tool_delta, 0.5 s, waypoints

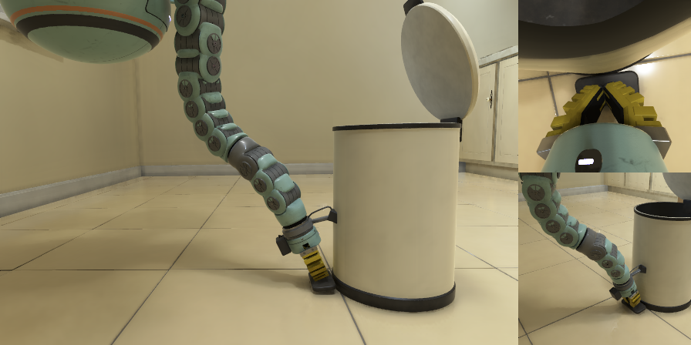R 127 292 739, 42 91 -1, -3 0 -100, 0. Camera 322, 0 10 100, 100 2 0

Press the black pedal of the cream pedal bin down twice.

R506500490500500500501
